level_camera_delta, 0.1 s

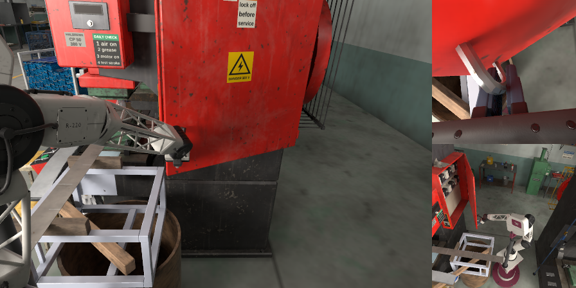R -133 580 1004, -5 77 64, 100 0 8, 10. Camera 1714, 2 44 90, 100 -5 0

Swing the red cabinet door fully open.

R532500452500491500490
